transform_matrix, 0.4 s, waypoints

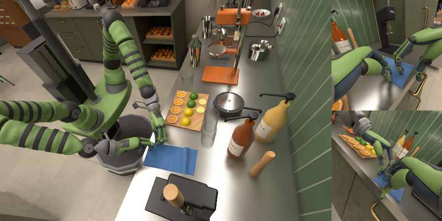R 534 -299 24, 26 24 -94, 83 44 34, 39, tips 15 14 147, 23 68 144, 6 68 144. L 581 -244 24, 5 -54 -84, -82 46 -34, 5, tips 15 -31 146, 23 -51 144, 6 -51 144. Camera 828 -546 707, -30 56 -77, 94 32 -14
right matrix: -0.491 0.832 0.257 0.534 0.867 0.439 0.235 -0.299 0.083 0.338 -0.937 0.024; gripper: 0.039; thumb: 0.015 0.014 0.147; index: 0.023 0.068 0.144; middle: 0.006 0.068 0.144
left matrix: -0.572 -0.819 0.047 0.581 -0.704 0.460 -0.541 -0.244 0.422 -0.342 -0.840 0.024; gripper: 0.005; thumb: 0.015 -0.031 0.146; index: 0.023 -0.051 0.144; middle: 0.006 -0.051 0.144

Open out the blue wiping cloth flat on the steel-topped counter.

right matrix: -0.491 0.832 0.258 0.532 0.867 0.440 0.232 -0.293 0.080 0.338 -0.938 0.012; middle: 0.006 0.067 0.144
left matrix: -0.571 -0.819 0.047 0.581 -0.704 0.460 -0.541 -0.244 0.422 -0.342 -0.840 0.018; thumb: 0.014 -0.031 0.147; index: 0.023 -0.052 0.144
